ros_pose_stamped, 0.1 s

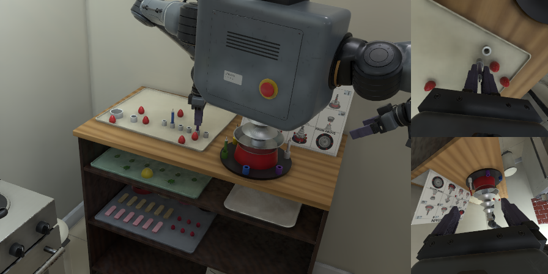R 376 -182 269, 7 76 -64, -100 9 0, 94. L 379 453 69, 1 0 -100, -90 -43 0, 14. Base. Camera -896 -429 861, 73 48 -49, 58 -81 7
right_pose: {position: {x: 0.3763, y: -0.1820, z: 0.2692}, orientation: {x: -0.613, y: 0.668, z: 0.284, w: 0.313}}
right_gripper: {position: 0.0940}
left_pose: {position: {x: 0.3786, y: 0.4532, z: 0.0686}, orientation: {x: -0.845, y: 0.535, z: -0.002, w: 0.001}}
left_gripper: {position: 0.0138}
base: {forward: 0.0000, left: 0.0000, turn_left: 0.000}

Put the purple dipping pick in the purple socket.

left_pose: {position: {x: 0.3785, y: 0.4533, z: 0.0686}, orientation: {x: -0.845, y: 0.534, z: -0.002, w: 0.001}}
left_gripper: {position: 0.0000}
base: {forward: 0.0001, left: 0.0000, turn_left: 0.000}
